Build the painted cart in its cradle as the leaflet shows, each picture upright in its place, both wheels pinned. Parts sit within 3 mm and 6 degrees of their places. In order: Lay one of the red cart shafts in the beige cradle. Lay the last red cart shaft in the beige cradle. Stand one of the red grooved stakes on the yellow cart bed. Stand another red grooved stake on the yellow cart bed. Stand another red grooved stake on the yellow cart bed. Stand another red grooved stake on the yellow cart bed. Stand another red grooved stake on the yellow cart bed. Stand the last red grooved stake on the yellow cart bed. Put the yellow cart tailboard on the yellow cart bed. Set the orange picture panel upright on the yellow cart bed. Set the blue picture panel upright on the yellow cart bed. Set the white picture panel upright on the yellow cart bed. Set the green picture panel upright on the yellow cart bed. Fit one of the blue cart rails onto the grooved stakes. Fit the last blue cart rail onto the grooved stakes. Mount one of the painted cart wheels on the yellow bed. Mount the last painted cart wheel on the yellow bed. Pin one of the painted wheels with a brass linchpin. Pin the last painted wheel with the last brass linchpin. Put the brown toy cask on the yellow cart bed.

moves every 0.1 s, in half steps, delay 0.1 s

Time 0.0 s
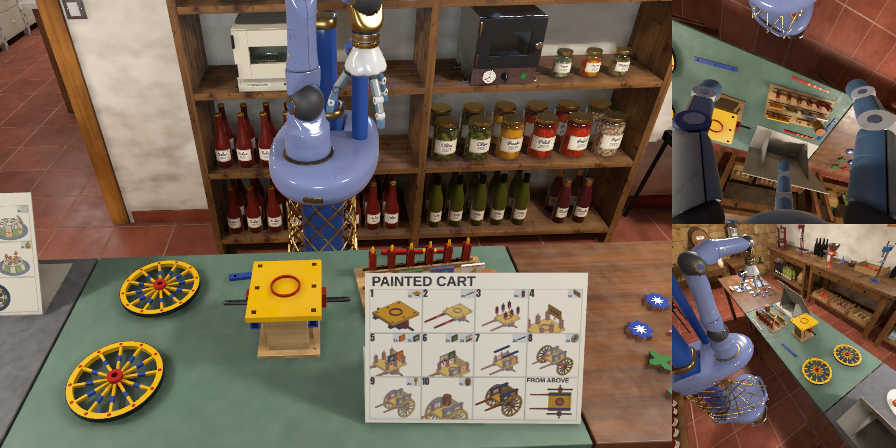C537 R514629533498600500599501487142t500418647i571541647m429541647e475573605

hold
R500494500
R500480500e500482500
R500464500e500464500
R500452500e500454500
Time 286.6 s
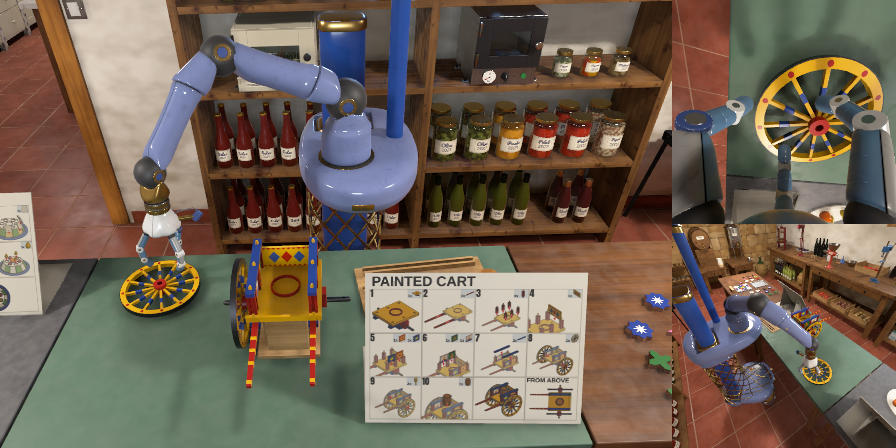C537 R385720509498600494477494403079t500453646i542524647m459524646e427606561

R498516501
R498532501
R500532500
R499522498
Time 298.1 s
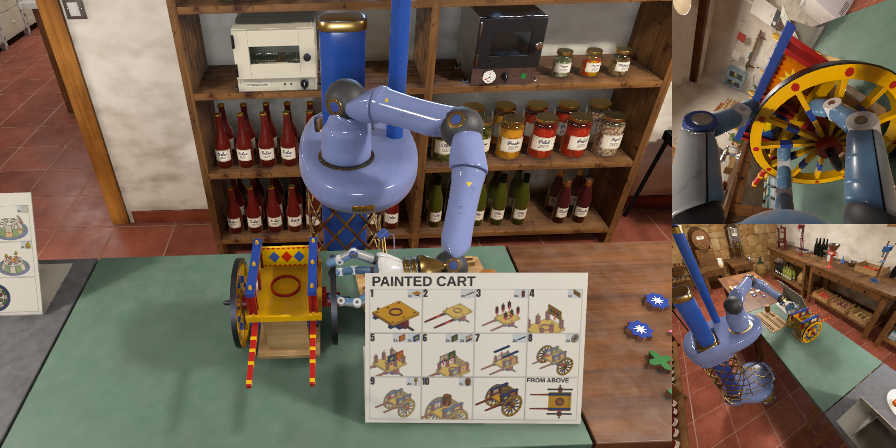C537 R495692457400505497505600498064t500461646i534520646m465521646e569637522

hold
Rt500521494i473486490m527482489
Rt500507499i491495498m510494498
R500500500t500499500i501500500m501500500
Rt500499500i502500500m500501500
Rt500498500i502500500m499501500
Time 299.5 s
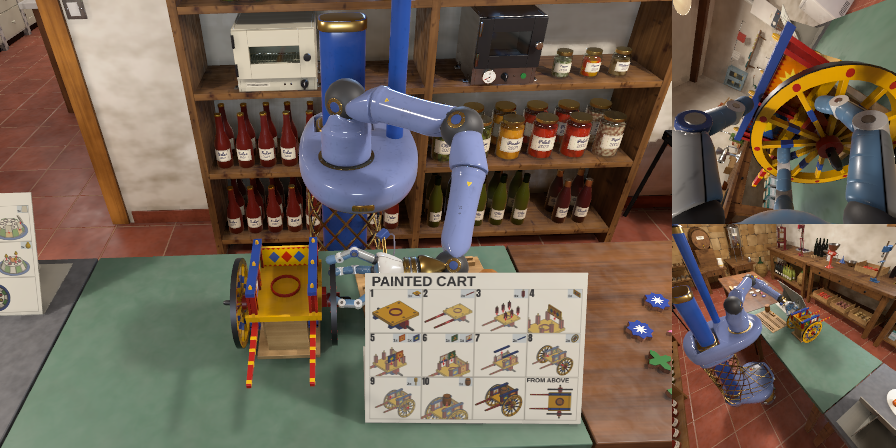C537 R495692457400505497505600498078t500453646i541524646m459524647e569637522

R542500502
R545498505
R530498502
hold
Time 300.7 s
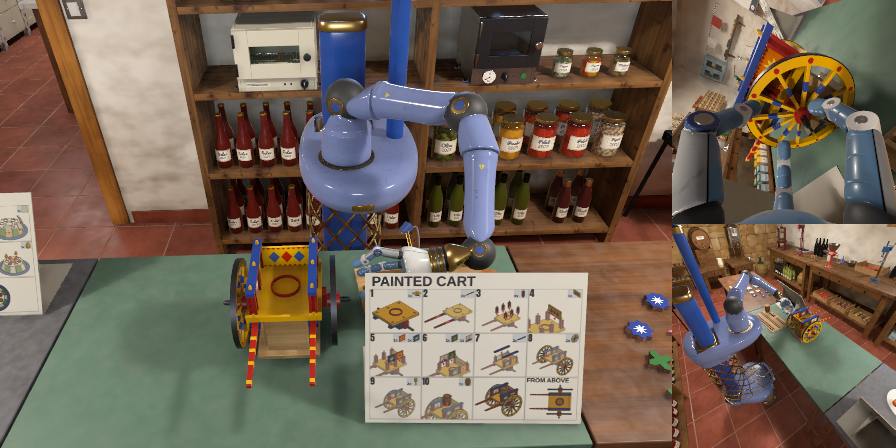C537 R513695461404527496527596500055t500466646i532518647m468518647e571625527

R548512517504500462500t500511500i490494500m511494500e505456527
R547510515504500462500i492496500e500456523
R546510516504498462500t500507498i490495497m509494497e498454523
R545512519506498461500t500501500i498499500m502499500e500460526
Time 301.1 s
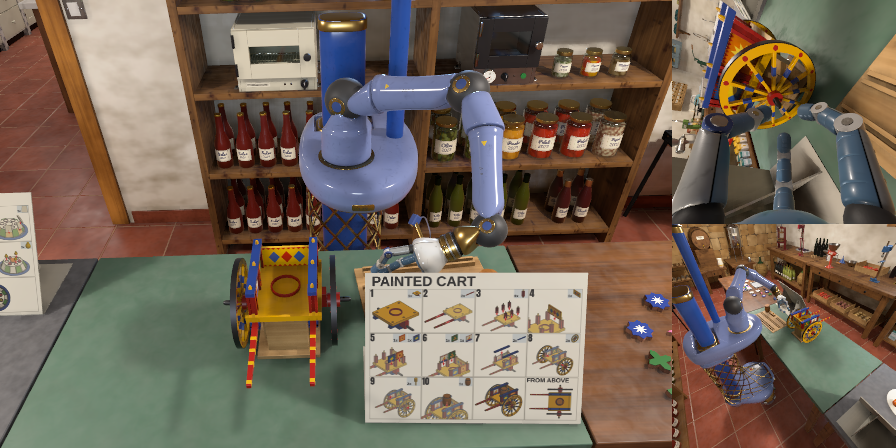C537 R524698464415553496553585503031t500478646i521512647m480512647e572616533

R546512521506500461500t500502500i497498499m503498499e500464526
R547512518504500462500t500510496i487492493m513492493e499466524
R544512517504498462500t500500501i500500501m500500501e496466524
R543512520504498462500t500503499i495497498m505497498e495468522
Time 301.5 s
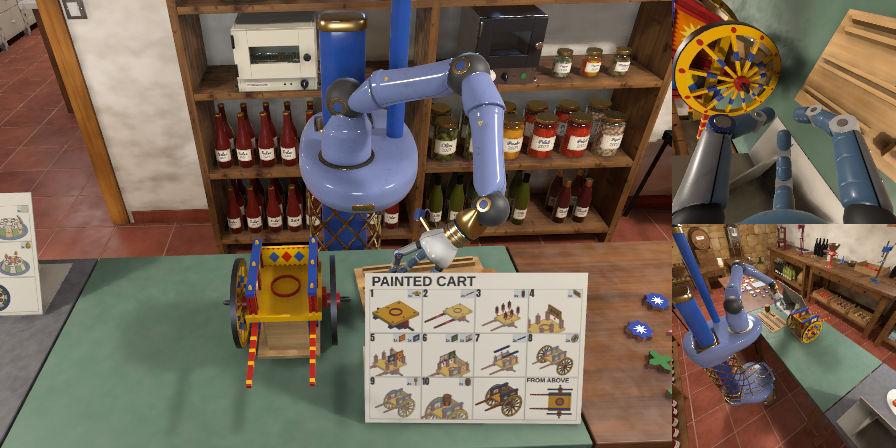C537 R534702468433574497574567506013t500484644i512507643m488507643e572609538

R543510520503498460500t500508497i490494495m510494495e489464516
R544512522503498460500t500498501i504502502m496502502e486462511
R545512519504498462500e483464506
R547512518504498462500m490506505e481466500
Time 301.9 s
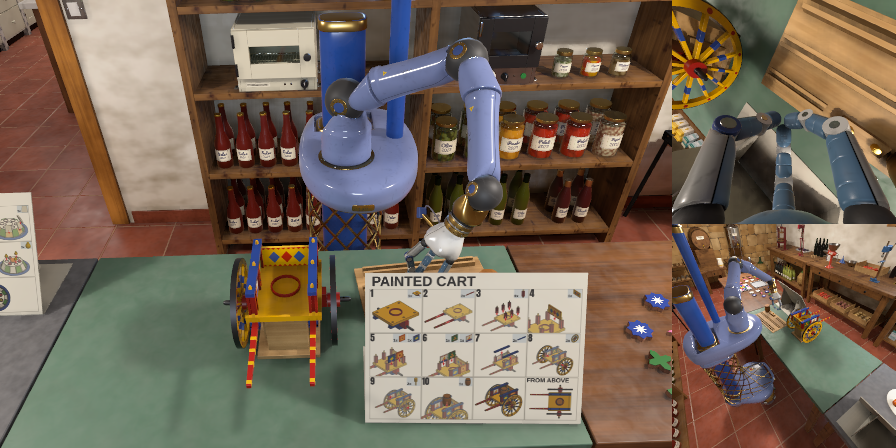C537 R545705472456590497590544508008t500486644i510505643m490505643e570602541

R544514517504498462500e483472499
R543516520504498462500e486478500
R542518518504498462500e484482493
R542520514504498465500e484486489
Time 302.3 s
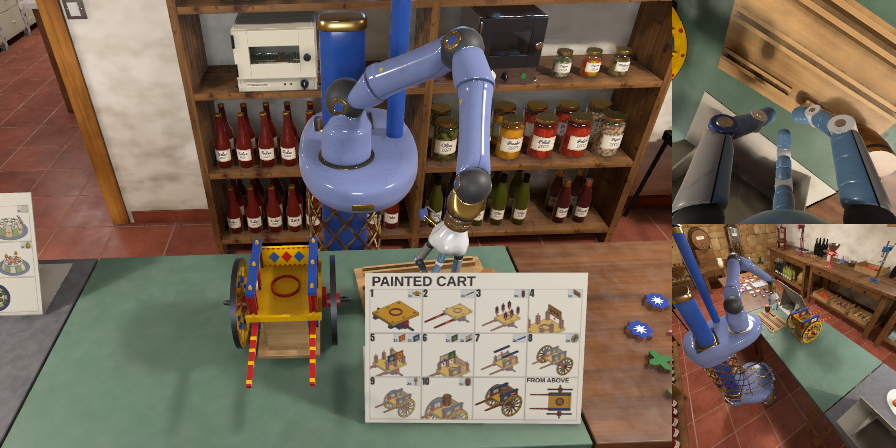C537 R555708476482598499598518510023t500480646i517510646m483510646e567597541

R530532510503498475500e496504486
R514542508500498486500e509522487
R505532504e509520492
R501512502501500497500e502508496
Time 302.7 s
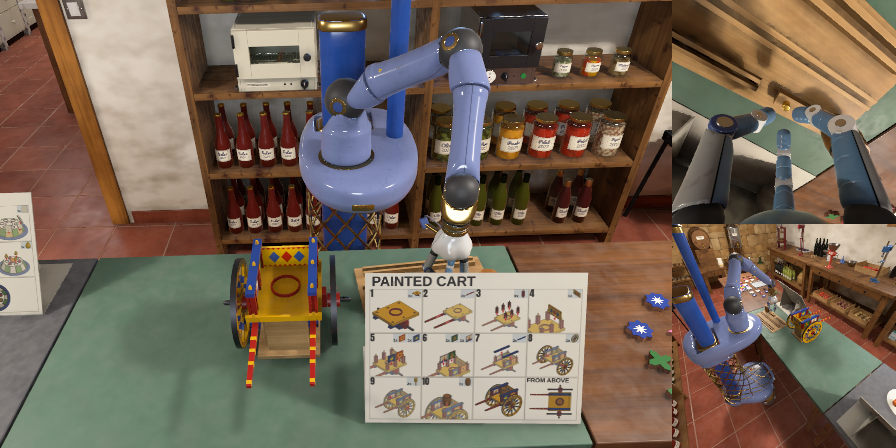C537 R561716477498600499599502512023t500480646i517510646m483510646e567600539

hold
hold
R500514500e510516501
R502530499e520532502
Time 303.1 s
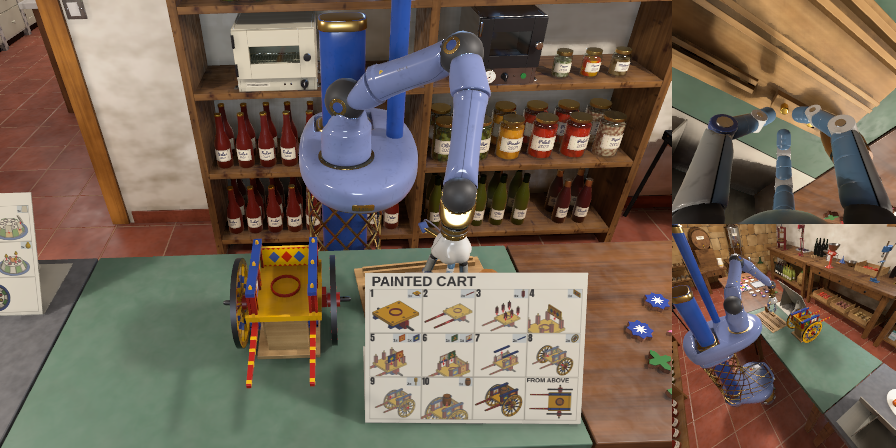C537 R561716478499600499599501512023t500480646i517510646m483510646e568601539

R502532499e520534502
R501524502e515524502
R498516504e512520504
R498512501e509516504
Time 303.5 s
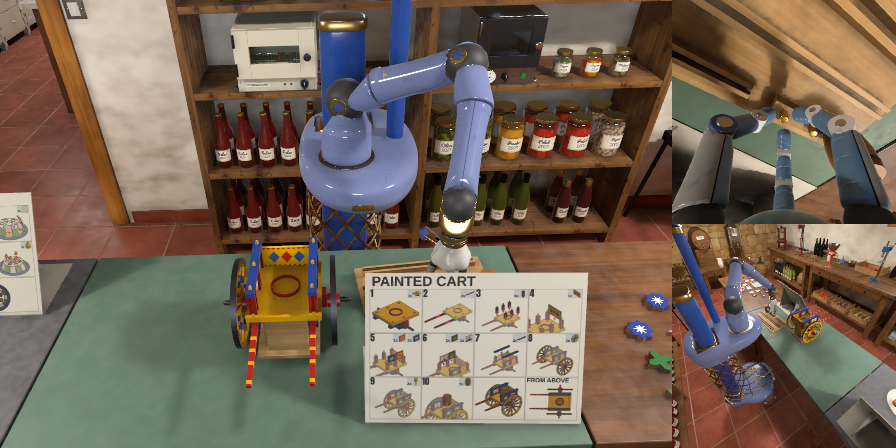C537 R561722478498600500599502512023t500480646i517510646m483510646e572607539

Re506510501
R500502500
hold
hold
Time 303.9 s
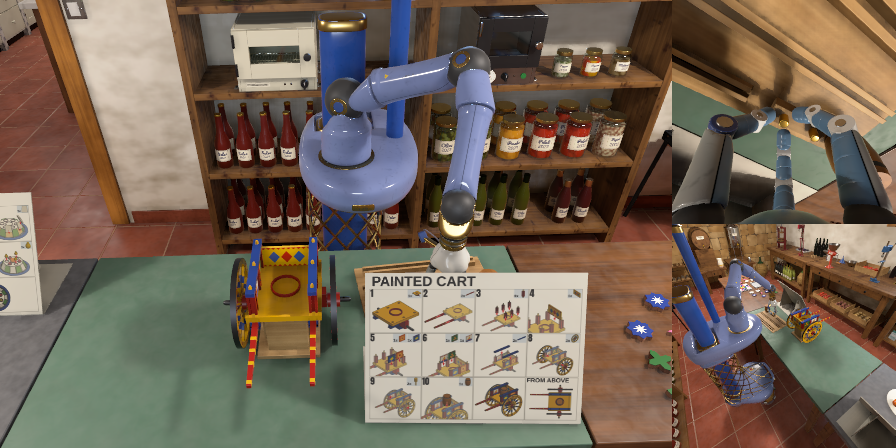C537 R561724478499600500599502512023t500480646i517510646m483510646e572609539

Rt500502500i498499500m502499500
Rt500504500i496498500m504498500
hold
Rt500504500i496498500m502499500
Rt500501500i498499499m503499499
Rt500504498i494497497m507496497
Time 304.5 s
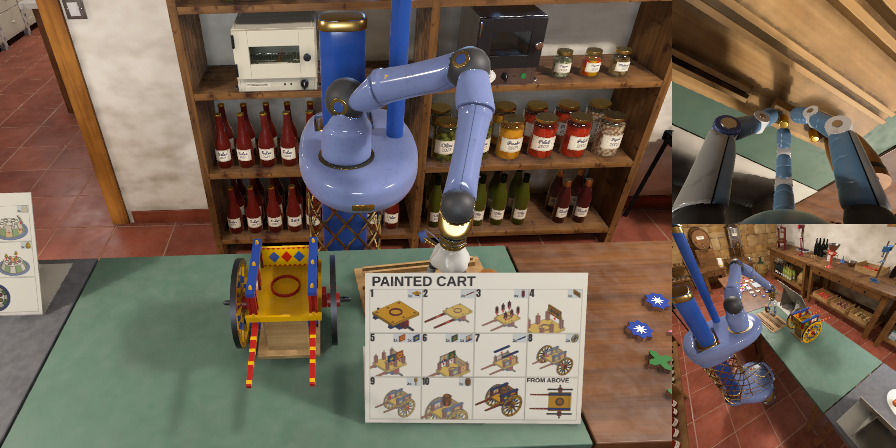C537 R561723478498600499599502512019t500484647i515508647m484509647e572609539

Rt500507496i490494494m511494494
Rt500508496i489494494m512493494
hold
R497500499m512495494
hold
R499500498
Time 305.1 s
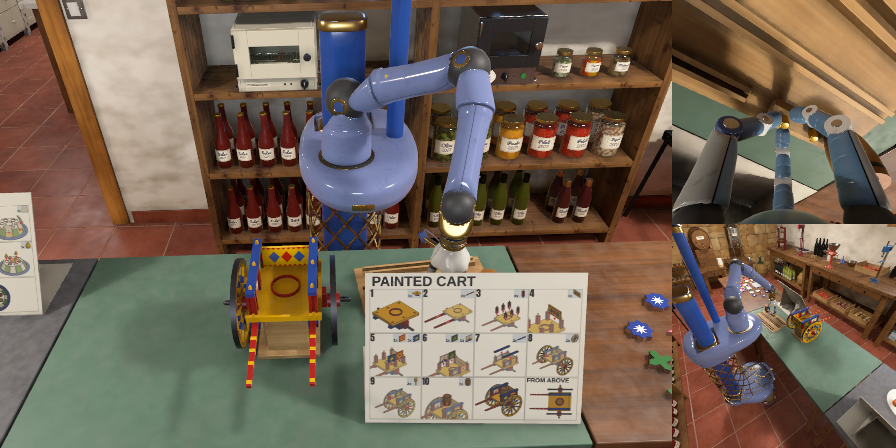C537 R561724478499600499599501512014t500489644i515507646m484507647e572609539

R499498498
R500484500
R501470502
R502460503t500503499i492497497
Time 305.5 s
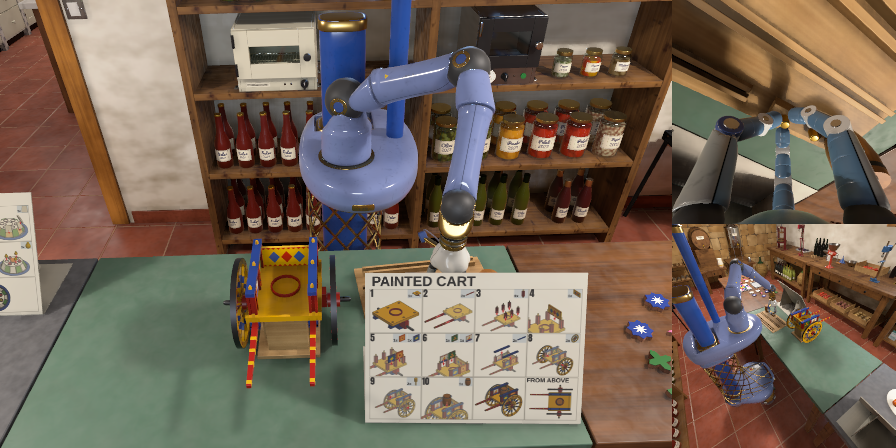C537 R561722478499600499599502512008t500489644i511505644m489505645e572607540

R501458502
R500472500
hold
hold
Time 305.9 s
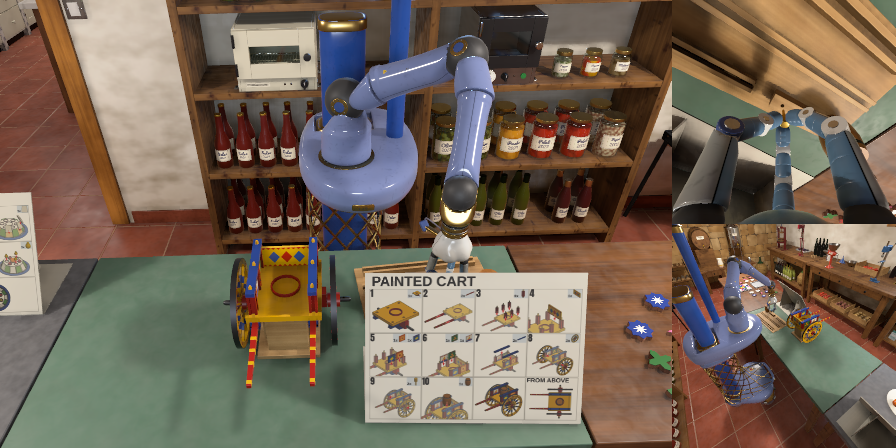C537 R562715478499600499599501512007t500489644i511505645m489505645e571603542

hold
R497478499
R496458498
R499452498
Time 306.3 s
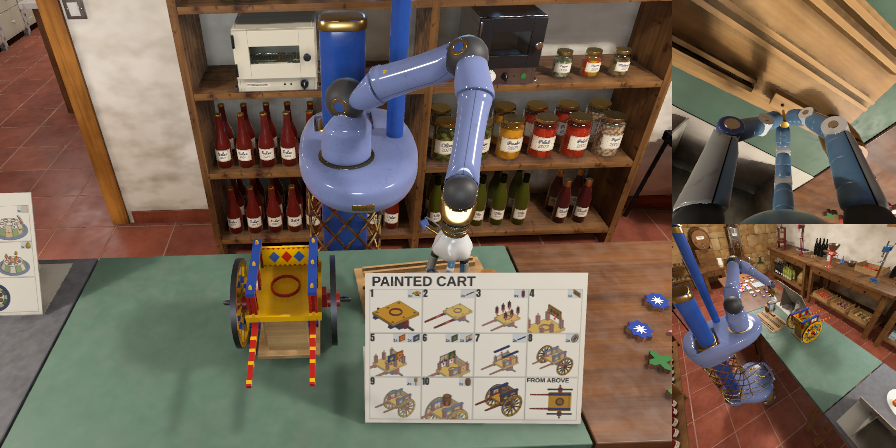C537 R561712478499600499599502512007t500489644i511505645m489505645e570601543

R501458497t500504498i493497496
R502474499
Rm507496497
hold
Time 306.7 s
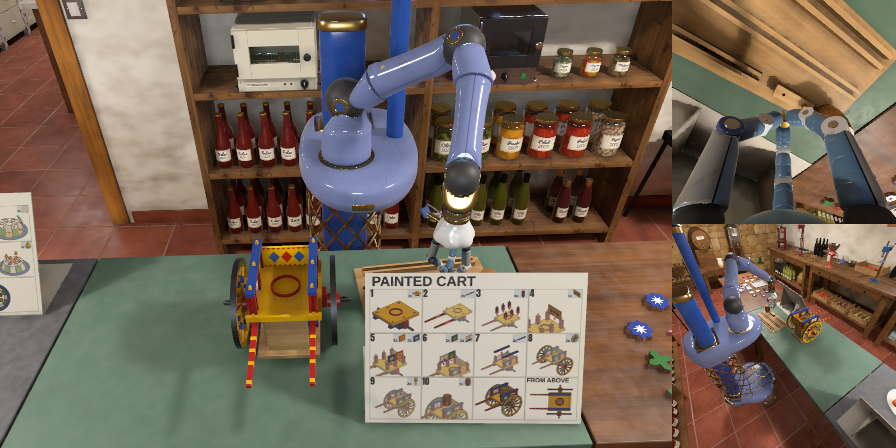C537 R561705477499600499599501512007t500489644i511505645m489505645e569598545

hold
R499498498
R496488493500504500500
R489468486499510498500
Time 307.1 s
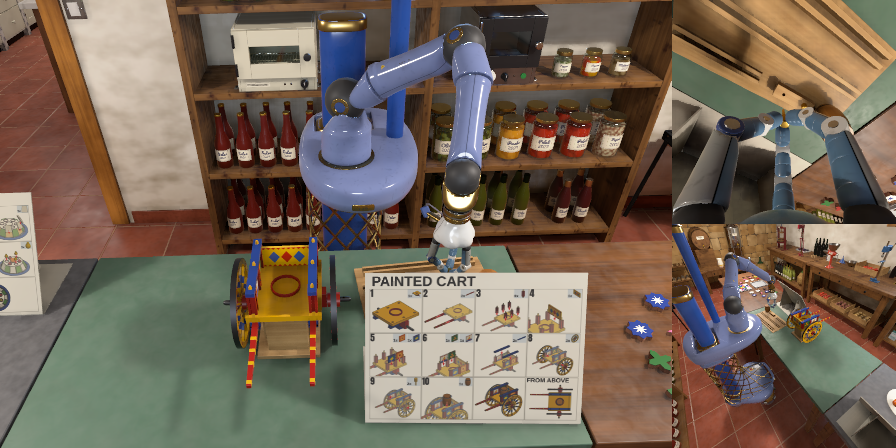C537 R561704477498600500599502511007t500489644i511505645m489505645e569598545

R482444478501518497500i493496496
R473420472501526497500
R463400467500534496500e465456496
R451382467500542496500i493497496e454446498
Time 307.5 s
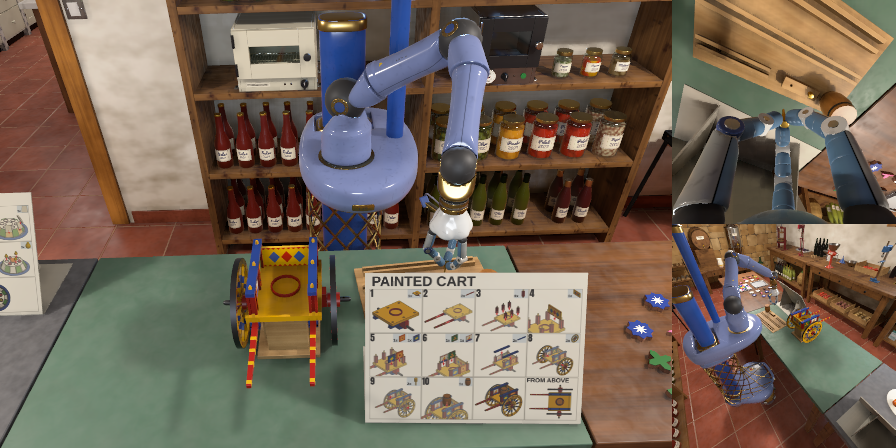C537 R555688471501600499600499492007t500489644i511504645m489505645e564591545

R440370472500548496500e449444501
R427360477500556496500e443440507
R412354487499566494500e433436514
R395356498499574494500e424434522
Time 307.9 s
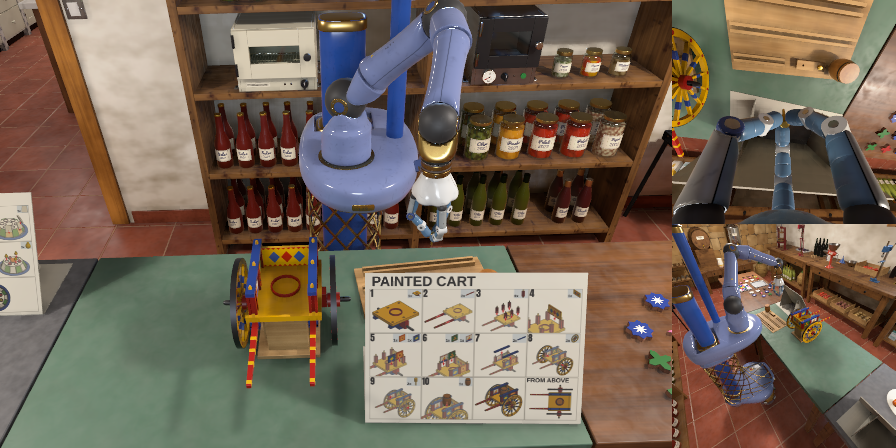C537 R543663467504600497591495459007t500489644i511504645m489504645e552578547

R382366511497578495500e418436530
R372380521497580495500e410436540
R370402530496580498500e398440548
R371426536496578498500e390448555
